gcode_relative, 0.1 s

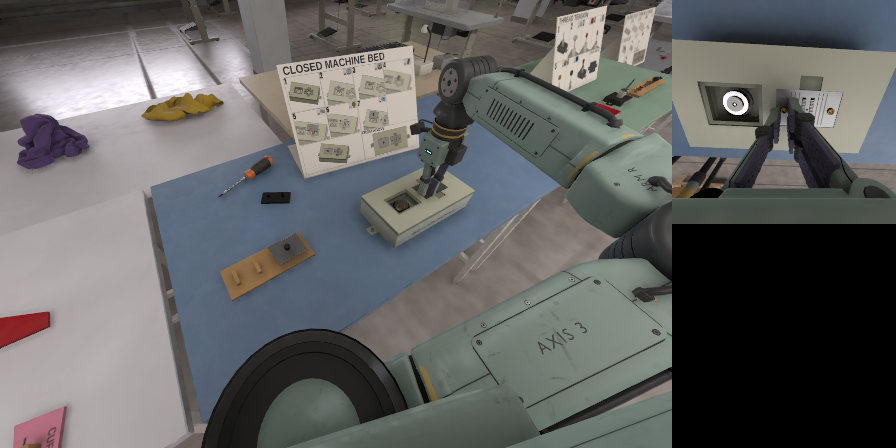R 620 -341 79, 0 0 -100, 37 -93 0, 8. Base. Head -13 51. Camera 230 -18 492, 62 -15 -77, -23 -97 0

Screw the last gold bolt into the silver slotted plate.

G91 G1 X0.0 Y0.0 Z0.0 A0.0 B0.0 C0.0 S0.0
